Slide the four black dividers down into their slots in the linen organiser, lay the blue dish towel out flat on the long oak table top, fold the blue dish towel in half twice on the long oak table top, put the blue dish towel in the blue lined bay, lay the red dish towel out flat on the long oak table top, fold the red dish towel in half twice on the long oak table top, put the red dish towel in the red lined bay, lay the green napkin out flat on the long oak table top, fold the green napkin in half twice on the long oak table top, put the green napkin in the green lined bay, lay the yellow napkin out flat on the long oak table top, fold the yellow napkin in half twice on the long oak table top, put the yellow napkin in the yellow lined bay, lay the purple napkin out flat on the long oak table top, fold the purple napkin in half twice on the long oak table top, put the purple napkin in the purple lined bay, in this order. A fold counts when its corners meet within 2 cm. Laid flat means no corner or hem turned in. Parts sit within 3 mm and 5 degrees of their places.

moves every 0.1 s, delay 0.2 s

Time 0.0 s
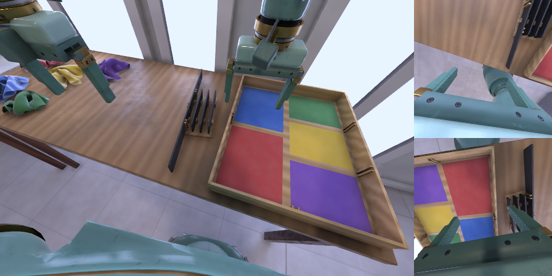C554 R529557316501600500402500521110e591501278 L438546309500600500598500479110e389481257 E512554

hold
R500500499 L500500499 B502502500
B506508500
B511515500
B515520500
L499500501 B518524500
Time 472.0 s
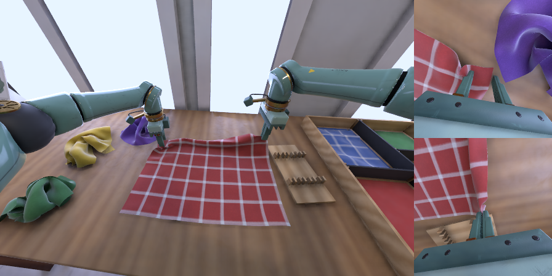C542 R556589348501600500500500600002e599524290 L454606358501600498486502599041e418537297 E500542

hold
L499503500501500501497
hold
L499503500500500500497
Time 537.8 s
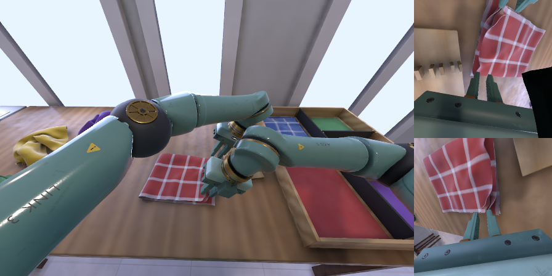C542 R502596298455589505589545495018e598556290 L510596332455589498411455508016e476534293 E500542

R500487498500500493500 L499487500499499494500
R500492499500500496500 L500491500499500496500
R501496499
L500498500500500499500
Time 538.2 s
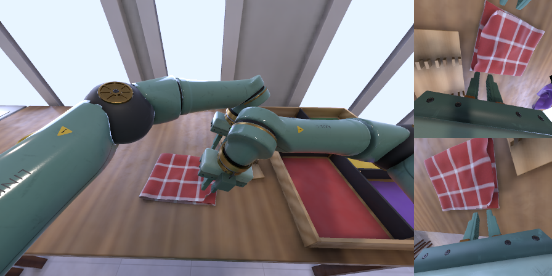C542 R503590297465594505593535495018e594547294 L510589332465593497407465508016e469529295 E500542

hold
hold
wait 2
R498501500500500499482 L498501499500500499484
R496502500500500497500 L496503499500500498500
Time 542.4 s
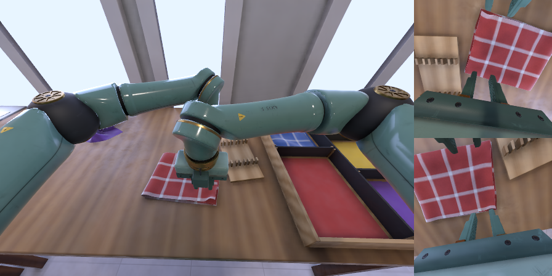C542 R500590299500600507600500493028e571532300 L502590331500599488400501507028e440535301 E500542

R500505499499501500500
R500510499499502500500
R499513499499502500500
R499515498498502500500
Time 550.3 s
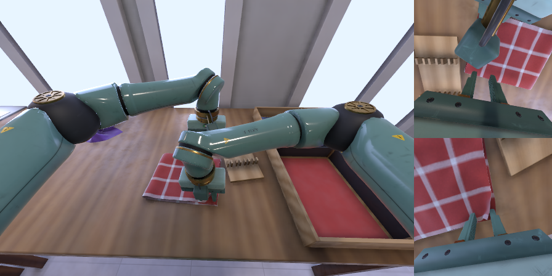C542 R503606298511599501599489488031e567540301 L502590331500599488400501507028e440535301 E500542

R501500499500500499513
R503499499 L500499500
R504495499500500501500 L500499501
R504491500 L500499501499499500500
R503488500500500502500 L501499501
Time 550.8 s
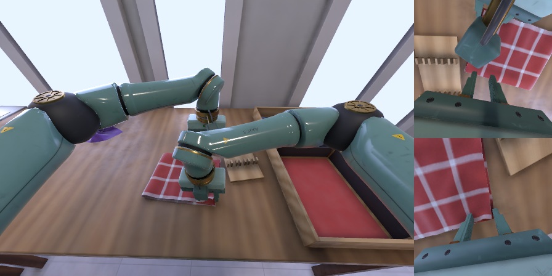C542 R503606298512599502599488488044e568539301 L502590332500599488400501507028e440535301 E500542

R502487499500500502500 L500499501
R501487499500500502500
R501488499500498502500 L499499500
R500492499500493502500 L499498501
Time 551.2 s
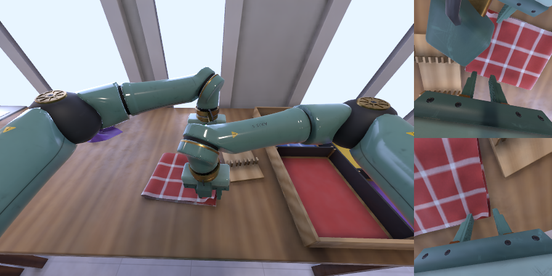C542 R504601298509600502599491488044e571537300 L502590332500599487400501506028e441535301 E500542

R499496498500487501500 L500498501500500501500
R499498498499483501500 L500499501
R499498499499482501500 L500499501
R499498499499482500500 L500499501
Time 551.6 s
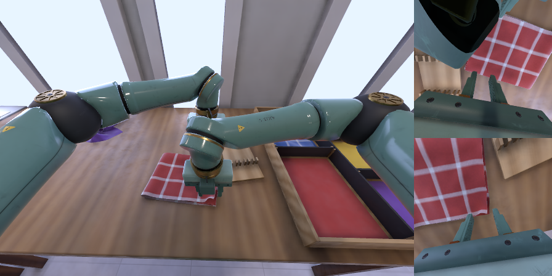C542 R504598297506600502600494498044e573535300 L502590333499599487400500506028e441534301 E500542

R499499499499481500500 L500498501
R499499498499481501500 L500498501
R499499498499482501500 L500498501
R499499499500482501500 L500498501
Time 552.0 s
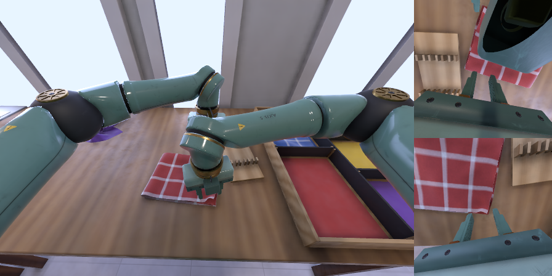C542 R504597297505600502596495526044e573533300 L502589334499599487400500506028e442534301 E500542

R499499499500482501500 L500499501
R499500498499482500500 L500499501
R500500498499481500500
R500500499499481501500 L500499501
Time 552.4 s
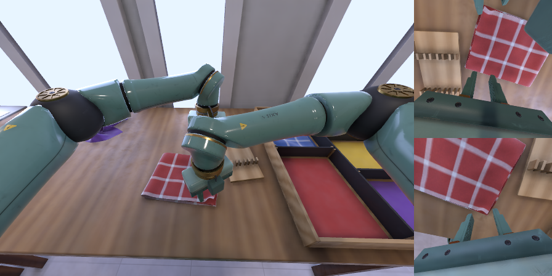C542 R504597297503600502585497552044e573531300 L502589334499599487400500506028e442534301 E500542

R500500499499482501500 L500499501
R500500499499482500500 L500498501
R500500499500482500500
R499500499500482501500 L499499500
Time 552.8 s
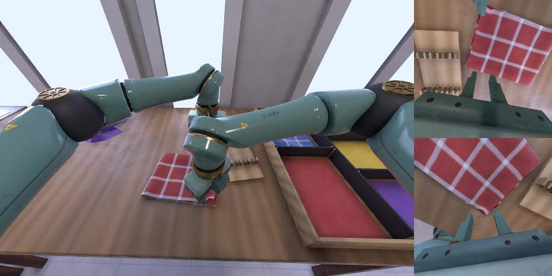C542 R503598296501600501567498574044e574530300 L502589335499599487400500506028e443533301 E500542

R500499499499482501500 L500499501
R500499500499482500500 L500499502
R500499500499482500500 L500499501
R500500500499482500500 L500498501
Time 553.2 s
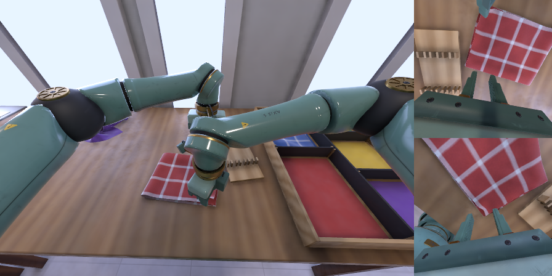C542 R503598296501600501544499590044e574529299 L502588335499599487400500506028e443533301 E500542

R500500500500484501500
R500500499500488501500
R500499499500492500500 L500500500
hold
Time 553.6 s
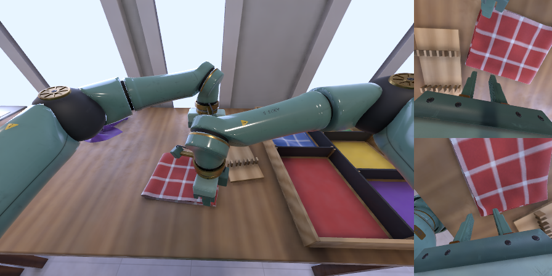C542 R503598296500600500519500598044e574527299 L502588336499599487400500506028e444533301 E500542

hold
hold
R500502499501500500490
R499504500503500500500
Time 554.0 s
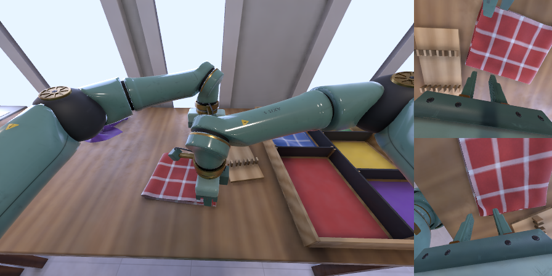C542 R503598296500600500512500599044e574527299 L502588336499599487400500506028e444533301 E500542

R499507501506500499500
R500510501508500499500
R500511501507500499500
R499511500504500500500
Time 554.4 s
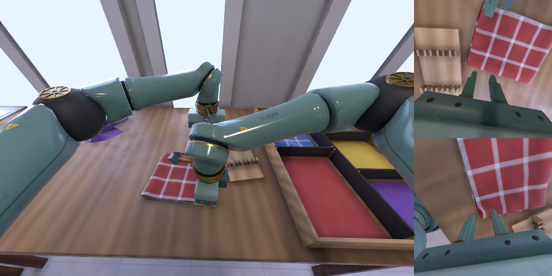C542 R503600297501600506512494599034e573527299 L502588336499599487400500506028e444533301 E500542

R499512500502500500500
R500512499
R501508499
R500505499
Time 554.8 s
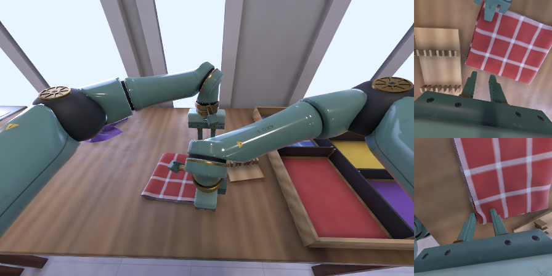C542 R503606297501599512511488599034e571529300 L502588336499599487400500506028e444533301 E500542

hold
R500502500
hold
hold
R500502499500500500492
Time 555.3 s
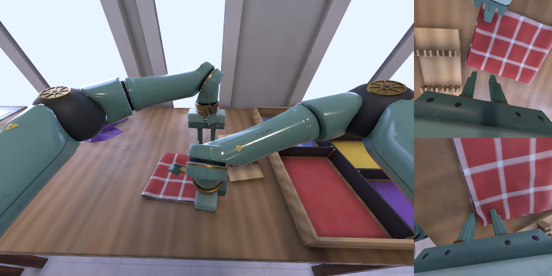C542 R503607297501599512511488599034e571530300 L502588336499599487400500506028e444533301 E500542

L500499500
R500502499
hold
hold
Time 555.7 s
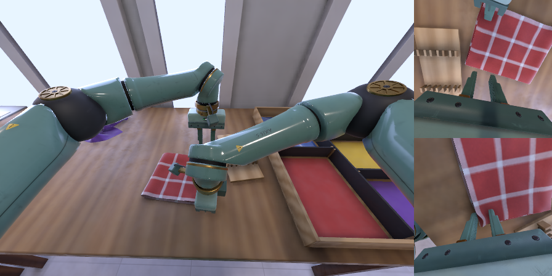C542 R503607297501599512511488599026e571530300 L502588337499599487400500506028e444533301 E500542

hold
R501502498
hold
R501502498
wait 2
R500500498
R500498499499500500500
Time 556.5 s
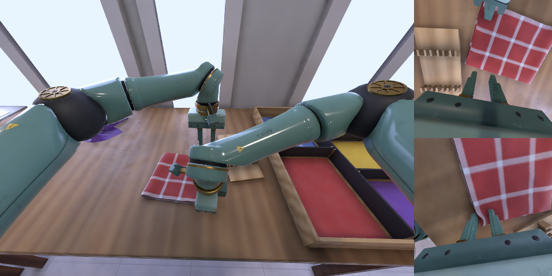C542 R503607297501599512511488599026e571530300 L502588336499599487400500506028e444533301 E500542

R501493499498500500500
R501488500498500500500
R500486501498500500500
R499486501498502500500
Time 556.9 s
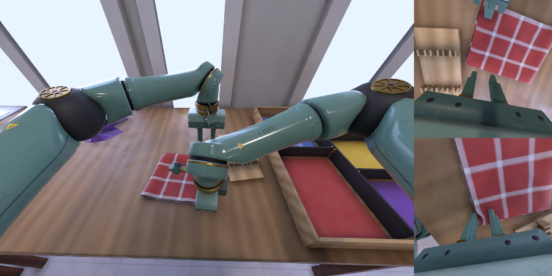C542 R503605297501599510511490599026e571530300 L502588336499599487400500506028e444533301 E500542

R498488501499508501500 L500500499
R497492501499514501500 L499500498500501500500
R497494501499518501500
R497494501499519501500 L499500499
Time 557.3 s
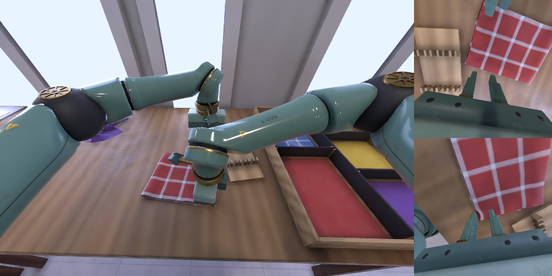C542 R503600297501600508519492598026e572527299 L502588336499599487400500506028e444533301 E500542

R497494501499518502500 L499500499500501500500
R496494501500518502500 L499500499
R497494500500518501500 L499500498
R497494500499518501500 L498500498500501500500
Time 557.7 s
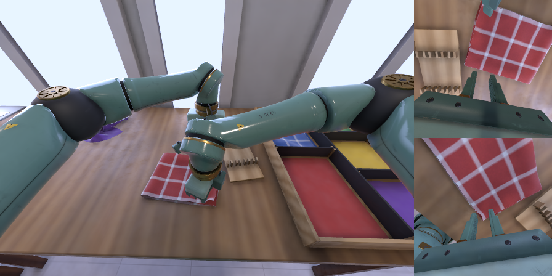C542 R501597298501600506546494589026e572528299 L501588336499599487400500508028e443533301 E500542

R496494501499518501500 L498501498
R497494501500518501500
R497494501500518502500 L499500498
R497495501500518502500 L499500497500501500500
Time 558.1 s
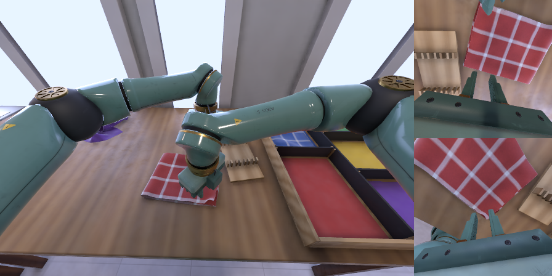C542 R500595298501600505569496573026e571528300 L501589335499599487400500509028e442533301 E500542

R497497501500518501500 L499500497
R496497501500518501500 L499500497
R496497501501518501500 L498500497
R496497501501518501500 L498501497
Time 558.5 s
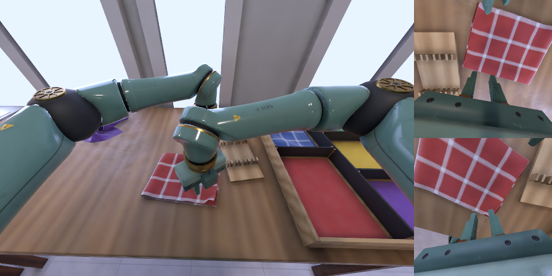C542 R498593299500600505586498551026e570529300 L500589335499599487400500510028e441533301 E500542

R496497501500518501500 L498501498500501500500
R497497501500518501500 L498500498
R497497501501518501500 L499500497
R497497501501518501500e496506501 L499500496
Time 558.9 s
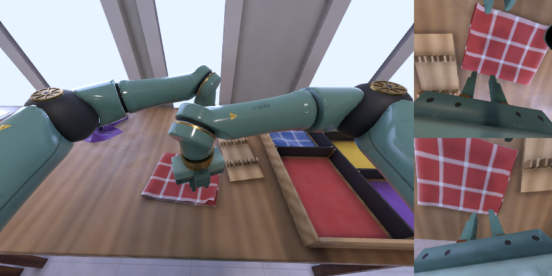C542 R497592300500600505597499525026e569531300 L499589334498599487401500511028e440534301 E500542

R497497500501517501500 L498501497
R497498501501516501500 L498501498
R498499500500512500500 L499500498
R498499500500508500500 L500500498500501500500
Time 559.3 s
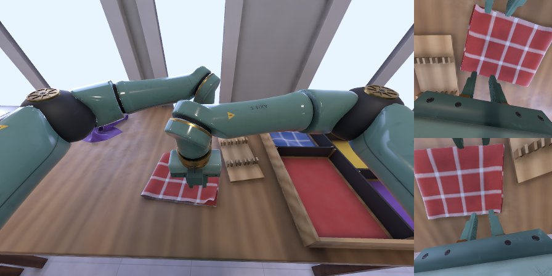C542 R495591300500600507600500499026e568532300 L499590333498599487401500511028e439534301 E500542

hold
hold
hold
R502501499500500500474
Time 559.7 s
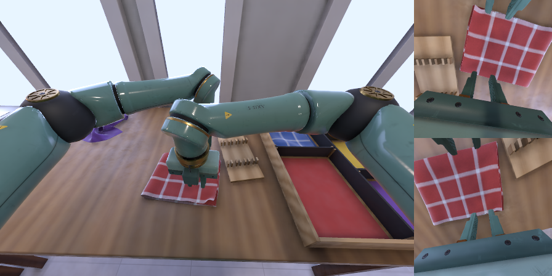C542 R495591301500600507599501488026e567533300 L499590332498599487401500511028e438534301 E500542

R504504498
R507507496499500500500
R509510494498500500500
R510512494
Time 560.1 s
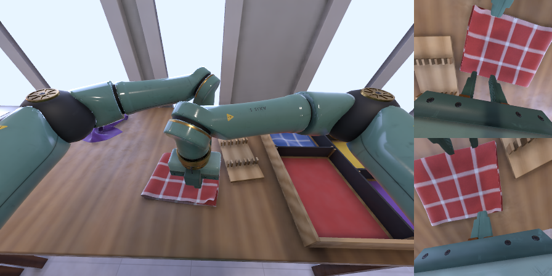C542 R496592300500600506599501488000e567534301 L499590332498599487401500511028e438534301 E500542

R511513494498500501500
R511513494
R510513495499500500500
R506514496
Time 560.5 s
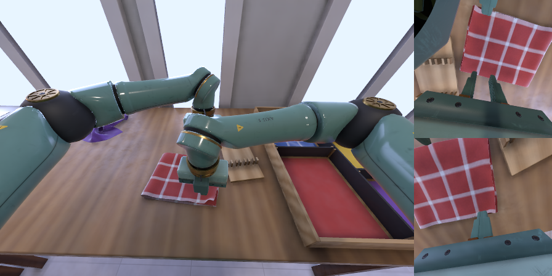C542 R501598298499600503599501488000e572538300 L499590332498599487401500511028e438534301 E500542

R503516496
R504515497
R506513497
R505510498 L500499499
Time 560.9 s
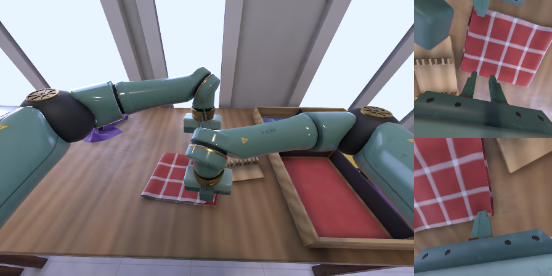C542 R503604296500600503599501488000e575542300 L499590332498599487401500511028e438534301 E500542

R502507499
R501506499
hold
hold
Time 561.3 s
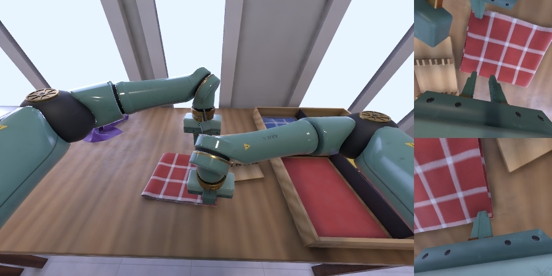C542 R504607296499600503599501488000e576544300 L499590332498599487401500511028e438534301 E500542

hold
R501502499
R501496499
R500487500
R497478501
R490476504501500500500
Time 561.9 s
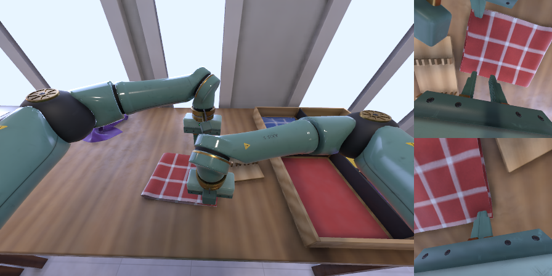C542 R504606296499600503599501488000e576543300 L499590332498599487401500511028e438534301 E500542

R484478507502500500500
R482481509502500499500
R484483509502500499500
R488487506
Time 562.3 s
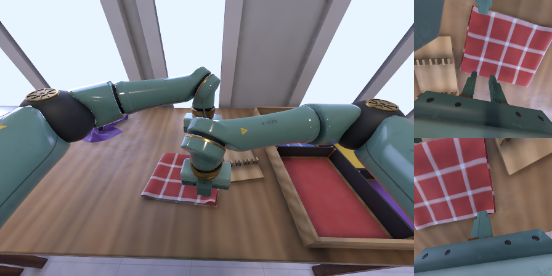C542 R501597298499600504599501488000e573537300 L499590332498599487401500511028e438534301 E500542

R492491503
R496496501501500501500
hold
hold
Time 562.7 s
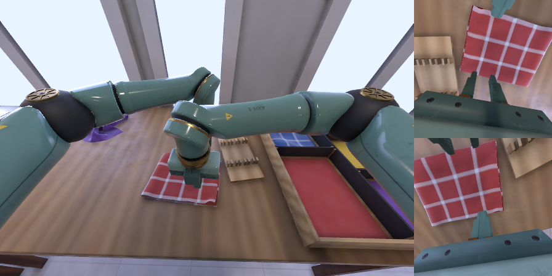C542 R495591301500600506599500488000e567533301 L499590332498599487401500511028e438534301 E500542

hold
R501500501500500499528 L501501501500500499500
R502501504500501498500 L503502503500500498500
R502503506500502496500 L505504505500501496500
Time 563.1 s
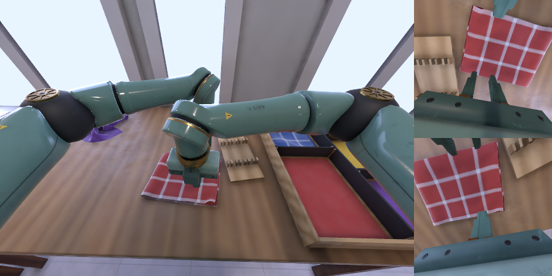C542 R495591301500600507599501488000e567533301 L499590332499599487401500511028e438534301 E500542

R503504507500502495500 L507505506500502496500
R503503507500502496500 L506504505500502497500
R502502505500502498500 L505502504500501497500
R501501502 L502501502
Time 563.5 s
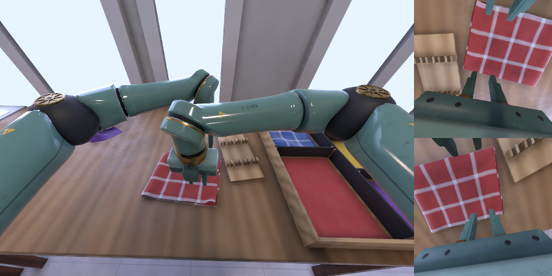C542 R496593304506600506599495486028e565532300 L501592335503599487401505513028e439536301 E500542

L500500500
hold
hold
B500503500
B500513500
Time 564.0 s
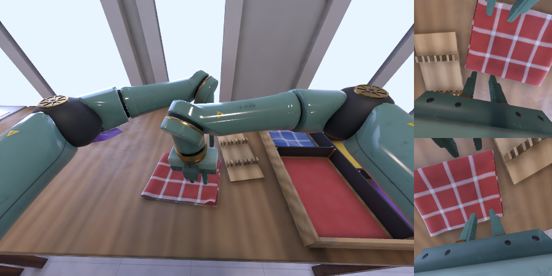C542 R496593305507600506599494484028e564532301 L502593336505599487401507514028e440537301 E500542

B500528499
B500541498
B501549498
B501554498
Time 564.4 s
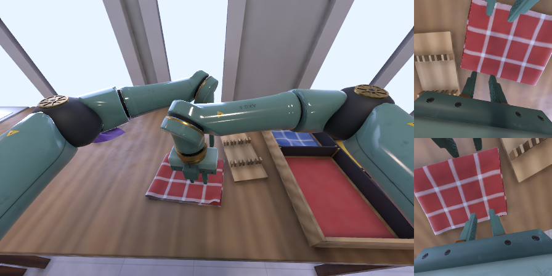C542 R496593305506600506599495484028e563532301 L501593336505599487401507514028e439537301 E500542

B500555497
B500550498
B500541499
B500529499
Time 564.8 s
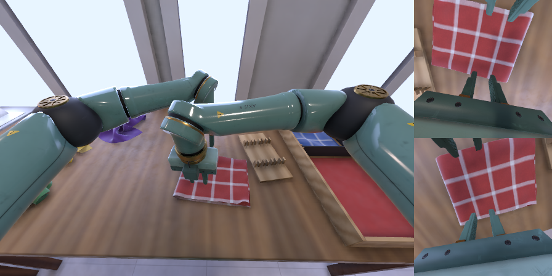C542 R496593305507600506599494484028e565532300 L502593335505599487401507514028e440537301 E500542

B500514499
hold
hold
hold
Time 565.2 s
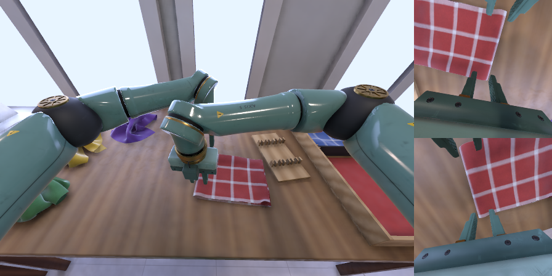C542 R497593305507600506599494484028e565532300 L502593336506599487401507514028e441537301 E500542

hold
hold
hold
R500501499 L499501500
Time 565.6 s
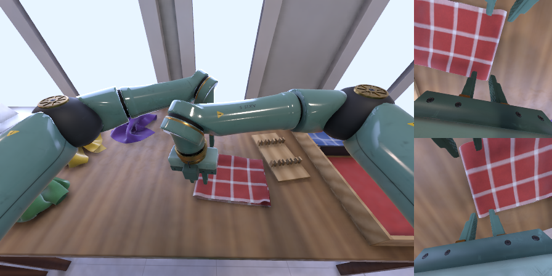C542 R496593305507600506599494484028e565532301 L502593336505599487401507514028e440537301 E500542

R499503499 L499504500
R498507499 L498509501
R498511500500499500500 L497512502
R499512500 L496513503
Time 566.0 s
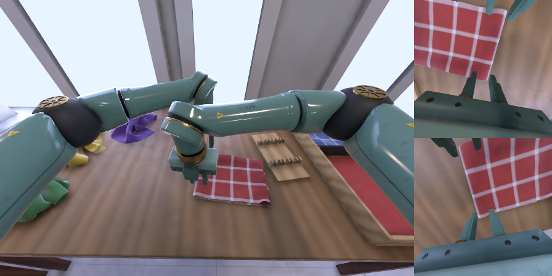C542 R496594305507600506599494484028e564533301 L501593336505599487401507514028e440538301 E500542

R499513499 L496513502
R499514499 L497514501501499500500
R499514499 L498514500
R500514499 L499512500
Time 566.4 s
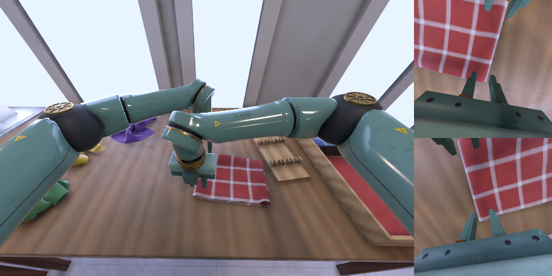C542 R496599305507600506599494485028e563536301 L500599337505599487401507514028e439541301 E500542

R500513500 L500511499
R500509500 L501509499
R500505499 L500505499
R500502499
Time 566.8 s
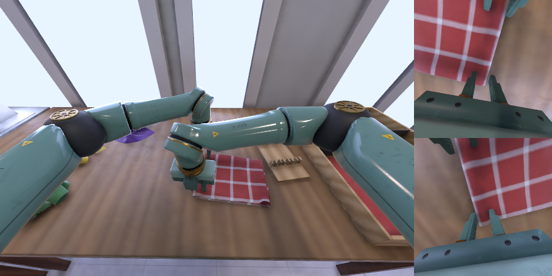C542 R495606305507600506599494485028e563540301 L499605337505599487401507513028e439544301 E500542

hold
L500501500
hold
hold
R500502500499500500497 L500501499500500500497
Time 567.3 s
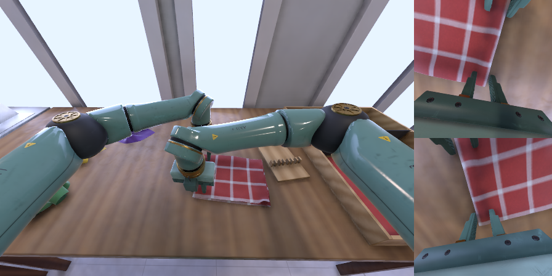C542 R495607305507600506599494485028e563541301 L499606337505599488401507513028e439545301 E500542

R500502500499500500508 L500501499500500500496
R500501499500500500497
L500501500500500500497
R500502500500500500497
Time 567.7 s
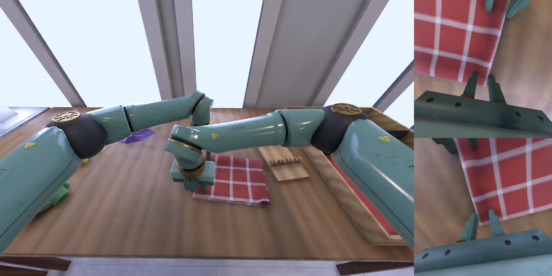C542 R495607305507600505599494485026e563541301 L500606337506599488401507513024e438545301 E500542

L499501500500500501497
R500502500500500500497
hold
hold
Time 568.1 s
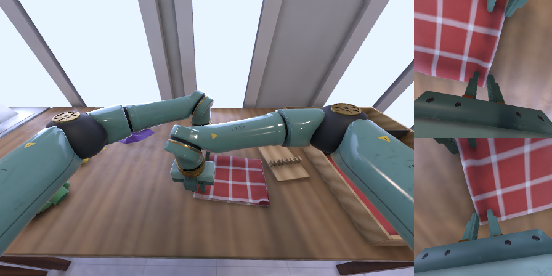C542 R495607305507600505599494485019e562541301 L499606337505599488401507513021e439545301 E500542

hold
R500502499500500500491 L500501499499500500490
R500502499500500500491 L500501499499500500490
R501502499500500500495 L500501500500500500495
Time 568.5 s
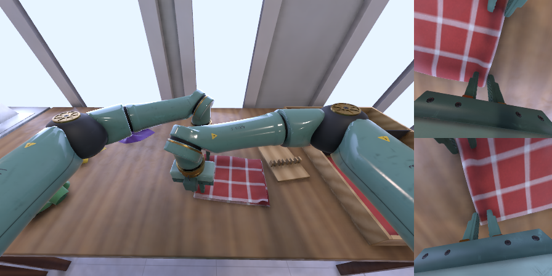C542 R495607305507600506599494485011e562541301 L499606337505599487401507513013e439545301 E500542

R501502499500500500495 L500501500500500500494
R501502500500500500495
L500502500
hold
